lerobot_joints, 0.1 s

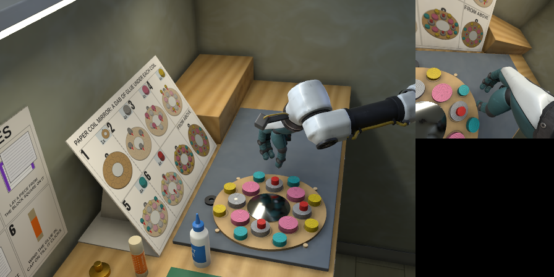R joints -15 35 105 -3 -82 83, 327 -487 62, 0 1 -100, 32 -95 0, 27, tips 15 26 124, 23 68 125, 6 68 126, -10 40 66, -21 39 59. Torso joints 435. Base. Camera 553 383 684, -7 -85 -53, -99 12 -7
{"j1.pos": -14.8, "j2.pos": 35.1, "j3.pos": 105.4, "j4.pos": -2.8, "j5.pos": -82.3, "j6.pos": 83.5, "grip.pos": 28, "thumb_x.pos": 15.1, "thumb_y.pos": 26.0, "thumb_z.pos": 124.1, "index_x.pos": 23.5, "index_y.pos": 67.6, "index_z.pos": 125.2, "middle_x.pos": 6.4, "middle_y.pos": 68.0, "middle_z.pos": 125.6, "ring_x.pos": -9.9, "ring_y.pos": 40.0, "ring_z.pos": 65.7, "little_x.pos": -21.3, "little_y.pos": 38.9, "little_z.pos": 59.3, "t1.pos": 435.3, "forward.pos": 0.0, "left.pos": 0.0, "turn_left.pos": 0.0}

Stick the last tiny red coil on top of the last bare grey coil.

{"j1.pos": -20.1, "j2.pos": 46.7, "j3.pos": 102.3, "j4.pos": 5.9, "j5.pos": -74.1, "j6.pos": 88.4, "grip.pos": 34, "thumb_x.pos": 15.1, "thumb_y.pos": 22.8, "thumb_z.pos": 124.1, "index_x.pos": 23.5, "index_y.pos": 70.5, "index_z.pos": 125.2, "middle_x.pos": 6.4, "middle_y.pos": 70.4, "middle_z.pos": 125.6, "ring_x.pos": -9.9, "ring_y.pos": 40.0, "ring_z.pos": 66.1, "little_x.pos": -21.1, "little_y.pos": 38.9, "little_z.pos": 59.3, "t1.pos": 435.3, "forward.pos": 0.0, "left.pos": 0.0, "turn_left.pos": 0.0}
